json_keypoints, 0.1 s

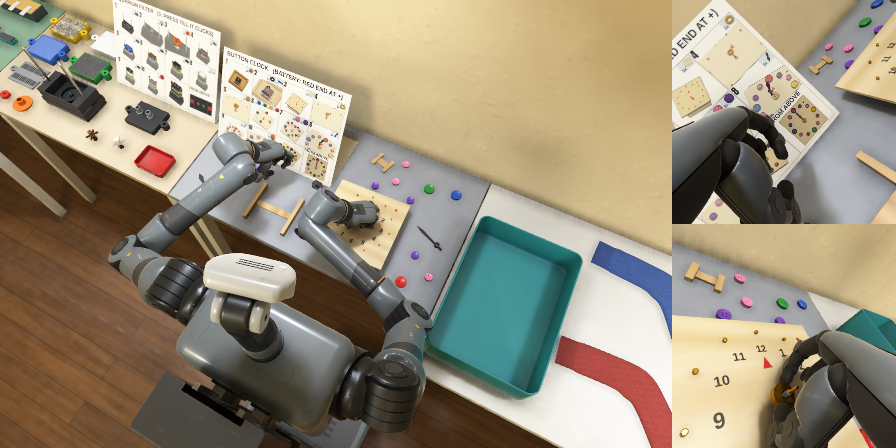R 520 50 45, 2 0 -100, 71 -70 1, 11, tips 17 27 108, 26 64 109, 6 45 63, -14 42 56. L 529 331 109, 0 0 -100, -96 27 0, 12, tips 17 -27 107, 26 -66 109, 6 -44 75, -13 -40 67. Base. Camera -41 -221 1283, 38 24 -89, 48 -88 -4
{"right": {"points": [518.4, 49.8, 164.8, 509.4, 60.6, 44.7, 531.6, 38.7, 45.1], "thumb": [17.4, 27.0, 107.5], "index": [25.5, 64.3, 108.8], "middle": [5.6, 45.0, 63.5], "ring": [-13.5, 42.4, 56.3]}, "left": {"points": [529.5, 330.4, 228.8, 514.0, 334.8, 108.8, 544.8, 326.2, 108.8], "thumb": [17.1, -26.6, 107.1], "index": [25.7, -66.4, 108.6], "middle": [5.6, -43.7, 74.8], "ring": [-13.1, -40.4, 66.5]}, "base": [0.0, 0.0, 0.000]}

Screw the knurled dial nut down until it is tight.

{"right": {"points": [517.8, 49.3, 162.7, 508.1, 60.0, 42.5, 530.9, 37.6, 43.0], "thumb": [17.4, 26.0, 107.5], "index": [25.5, 65.4, 108.8], "middle": [5.6, 45.1, 63.5], "ring": [-13.4, 42.4, 56.2]}, "left": {"points": [529.4, 330.5, 228.7, 514.1, 334.8, 108.8, 544.7, 326.2, 108.7], "thumb": [17.1, -26.5, 107.1], "index": [25.9, -66.5, 108.7], "middle": [5.6, -43.5, 75.1], "ring": [-13.2, -39.9, 66.7]}}
